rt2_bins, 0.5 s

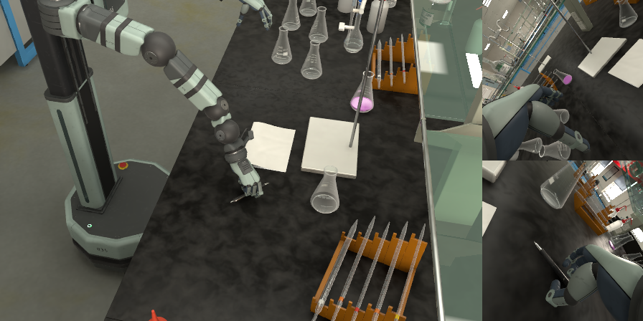R 638 -354 804, -1 0 -100, 76 -65 -1, 18, tips 14 17 91, 14 60 91, 5 36 62, -8 34 55. L 546 138 1081, 0 0 -100, -100 0 0, 81, tips 13 10 103, 18 -89 104, 3 -89 105, -11 -90 102. Camera 810 -1316 1868, -15 71 -69, 98 21 1

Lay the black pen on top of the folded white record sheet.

0 128 128 120 128 128 128 196 128 127 128 128 128 128 128 128 128 129 128 128 127 128 128 128 128 128 0 128 128 128 128 128 128 128 128 128 128 128 128
